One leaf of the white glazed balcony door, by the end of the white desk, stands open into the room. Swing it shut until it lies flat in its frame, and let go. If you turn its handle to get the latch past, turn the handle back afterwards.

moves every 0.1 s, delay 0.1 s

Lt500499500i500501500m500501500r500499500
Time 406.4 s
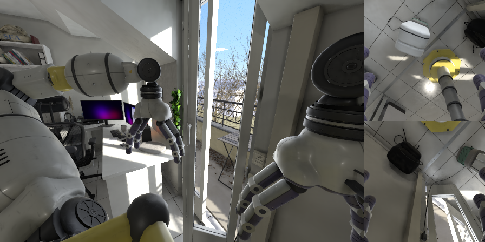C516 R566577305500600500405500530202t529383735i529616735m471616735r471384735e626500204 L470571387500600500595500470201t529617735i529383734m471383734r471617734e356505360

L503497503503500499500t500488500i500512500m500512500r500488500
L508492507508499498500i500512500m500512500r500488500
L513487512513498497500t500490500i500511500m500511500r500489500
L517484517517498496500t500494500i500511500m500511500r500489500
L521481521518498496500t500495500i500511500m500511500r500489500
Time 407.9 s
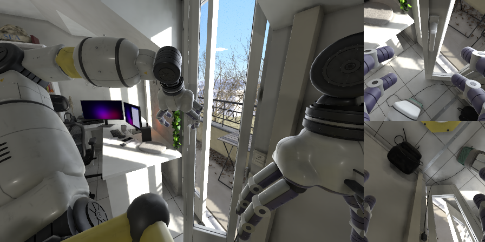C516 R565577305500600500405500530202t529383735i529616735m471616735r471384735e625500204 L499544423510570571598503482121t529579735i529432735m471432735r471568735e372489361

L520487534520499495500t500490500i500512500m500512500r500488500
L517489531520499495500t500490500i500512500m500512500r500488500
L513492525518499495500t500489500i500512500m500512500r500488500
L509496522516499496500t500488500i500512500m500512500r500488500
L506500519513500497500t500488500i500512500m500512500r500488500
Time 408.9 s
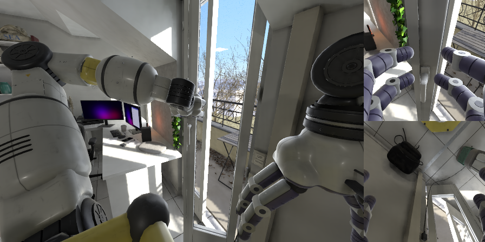C516 R566577305500600500405500530202t529383735i529616735m471616735r471384735e626500204 L509536444512535593599500487047t529542735i529469735m471469735r471531735e383486368

Lt500487500i500513500m500513500r500487500
Lt500487500i500506500m500506500r500494500
Lt500487500i500506500m500506500r500494500
Lt500498499i500503499m500503499r500497499
Lt500495497i500512496m500512496r500488496
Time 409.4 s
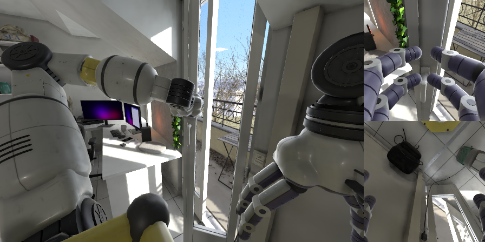C516 R566577305500600500405500530202t529383735i529616735m471616735r471384735e626500204 L509536444512535593599500487012t529521735i529483735m471483735r471517735e383486368

L500500502501501500500t500498499i500502499m500502499r500498499
L501500510501503500500t500490498i500509496m500509496r500491496
L501500518500506500500t500486495i500516492m500517492r500483492
L501500524499507500500t500482492i500524488m500525487r500475487
L501500525500508500500t500501502i500492503m500495502r500505502
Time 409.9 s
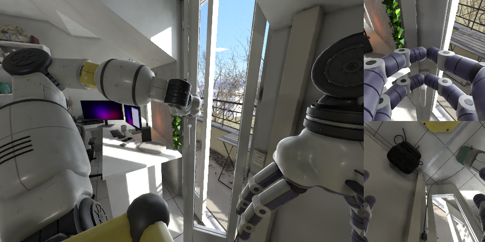C516 R566577305500600500405500530202t529383735i529616735m471616735r471384735e626500204 L510536449517535592598500482000t529513732i529493731m471490732r471510732e380490370

L502500525501508499500t500499500i500501500m500504499r500496499
L503500526501509499500t500493497i500509496m500513495r500487495
L505500530500510500500t500502501i500496502m500498501r500502501
L508500537500511500500t500504502e481531510
L511501544500513499500t500501501i500500501m500502500r500498500e485531510
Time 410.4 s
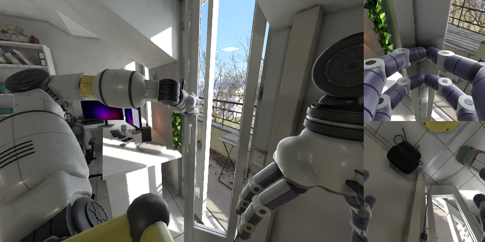C515 R566577305500600500405500530202t529383735i529616735m471616735r471384735e626500204 L512536463531535588594501467000t529513732i529491732m471488733r471512733e370505376

L514501547501515499500t500497499i500505498m500508497r500492497e488531511
L516501548501515499500t500495498i500507497m500510496r500490496
L519501547500515499500t500496499i500505498m500507497r500493497
L522500547500516499500t500502502i500493502m500495501r500505501
L524501545501516499500t501503503i500493503
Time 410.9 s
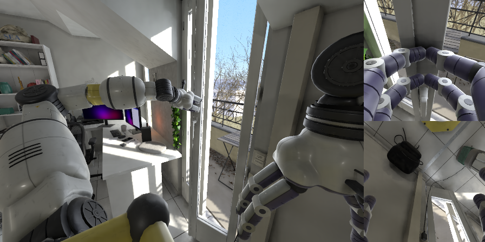C516 R565577305500600500405500530202t529383735i529616735m471616735r471384735e626500204 L521536486553536577582500443000t529513732i529491732m471489733r471511733e366518382

L525501541501514499500t501504503
L525500537501513499500i500494503m500498501
L524500534501512498500t500504502i500494503
L523500530501510498500i500493502
L523500527501509498500t500501500i500493502
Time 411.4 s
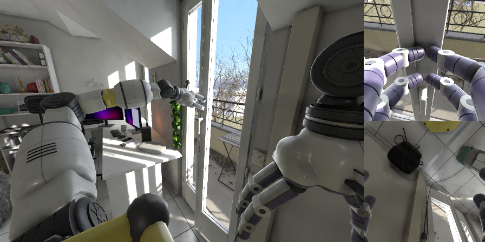C516 R565577305500600500405500530202t529383735i529616735m471616735r471384735e625500204 L535536504571535561565500424003t530517736i529488734m471484735r471516734e374525393

L522500523501508499500t500499499i500493502
L519500520501507499500
L516500517501506499500t500499499i500494502
L513499514500505498500
L511499511500504498500i500495502
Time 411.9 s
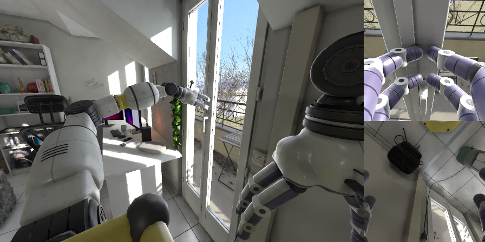C516 R565577305500600500405500530202t529383735i529616735m471616735r471384735e625500204 L545536514579535550554501416006t530516735i529484734m471484735r471516734e385535404

L509500508501503499500
L507500505501502499500i500502500
L507499504i500503499
L508499504500502500500
L508499502i500502500
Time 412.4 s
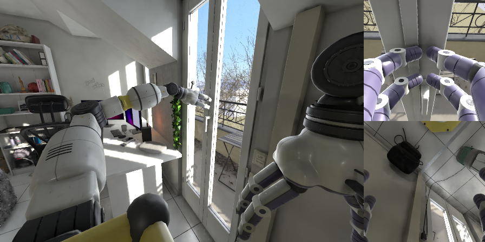C516 R566577305500600500405500530202t529383735i529616735m471616735r471384735e626500204 L548537517581534547550500414005t530516734i529485733m471484735r471516734e390536407

R501500500 Li500500502
hold
Li500499503
L503500499
R500501501 L491501496i500493504
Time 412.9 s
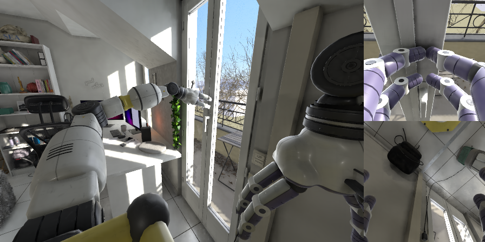C515 R566577305500600500405500530202t529383735i529616735m471616735r471384735e625500204 L549536517582533546549500413000t529514734i529490732m471484735r471516734e390536407

L481501491t500509501i500484504m500493500r500508501e484528500
R500500500 L474501485t500520500i500474501m500481500r500519500e482552504
L472500483t500523500i500469499m500470500r500530500e488567507
L474501485t500528500i500466498m500464500r500536500e497571508
Re500500500 L473501484t500532501i500464499m500461500r500538500e505570507
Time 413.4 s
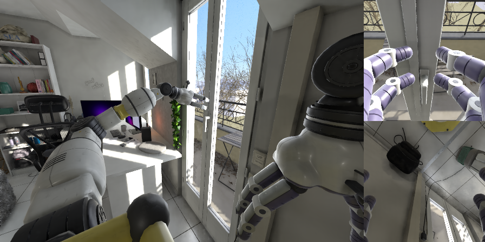C516 R565577305500600500405500530202t529383735i529616735m471616735r471384735e626500204 L538536511582534547549501413051t530537735i529460735m471462735r471538734e384556408

L468501481t500538501i500463500m500461500r500539500e506566503
L463500479t500543500i500462500m500461500r500539500e505558499
L459500477t500542499i500466500m500465500r500539500
L457500475t500535499i500464499m500464499r500531500
L459500477t500519500i500475499r500519500
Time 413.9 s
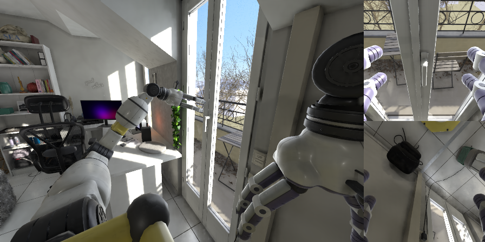C516 R565577305500600500405500530202t529383735i529616735m471616735r471384735e626500203 L519536500582533547549500413171t530600736i529403736m471403736r471599736e387591409

L467500481t500509500r500512499
R500500500 L481500489t500504500
Lt500506499
Lt500503499
L501499499t500500499
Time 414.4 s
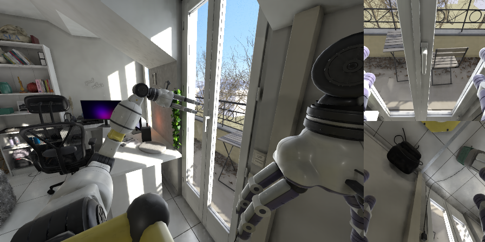C516 R566577305500600500405500530202t529383735i529616735m471616735r471384735e626500204 L507537494582534546549500413201t530618735i529383735m471383734r471616735e390605407

hold
Lt500499500
hold
hold
hold
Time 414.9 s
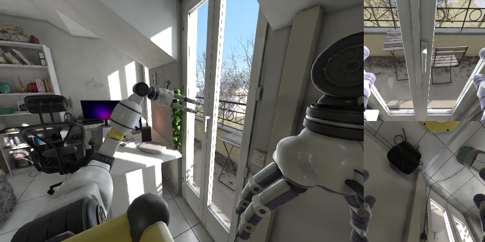C516 R566577305500600500405500530202t529383735i529616735m471616735r471384735e626500204 L507536493582534546549500413201t530617734i529383735m471383734r471616735e389604408

hold
hold
hold
hold
hold
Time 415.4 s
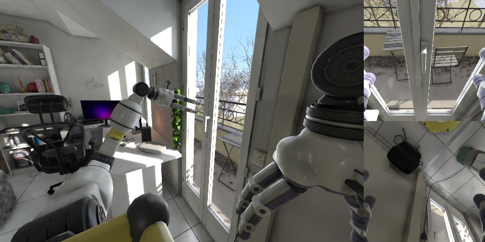C516 R566577305500600500405500530202t529383735i529616735m471616735r471384735e626500204 L507536493582534546549500413201t530617734i529383735m471383734r471616735e389604408

hold
hold
hold
hold
hold
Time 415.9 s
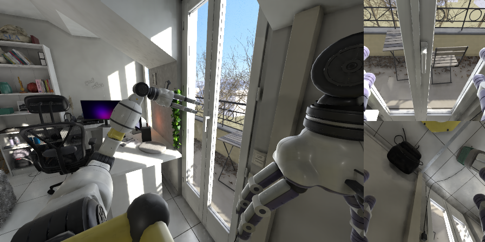C516 R566577305500600500405500530202t529383735i529616735m471616735r471384735e626500204 L507536493582534546549500413201t530617734i529383735m471383734r471616735e389604408

done
